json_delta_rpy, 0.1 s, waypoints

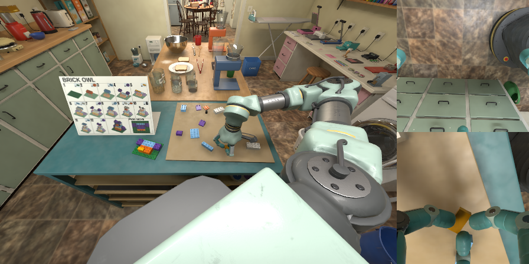R 306 -329 916, 0 0 -100, -8 100 0, 18, tips 0 -18 133, 14 9 132, -14 9 132. L 358 428 1096, 0 0 -100, 0 -100 0, 142, tips 0 82 147, 71 -41 147, -71 -41 147. Base. Head -32 50. Camera 89 -41 1439, 54 -34 -77, -53 -85 0

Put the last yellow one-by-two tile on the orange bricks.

{"right": {"position": {"x": 29.6, "y": 47.5, "z": 5.6}, "rotation": {"roll": -0.3, "pitch": -0.3, "yaw": 5.2}, "grip": 0.12, "thumb": {"thumb_x": 0.0, "thumb_y": 0.8, "thumb_z": -1.1}, "index": {"index_x": 0.2, "index_y": -0.4, "index_z": -0.1}, "middle": {"middle_x": -0.1, "middle_y": -0.3, "middle_z": -0.2}}, "left": {"position": {"x": 0.2, "y": 0.7, "z": -0.7}}, "head": {"pan": 0.8, "tilt": -0.2}}
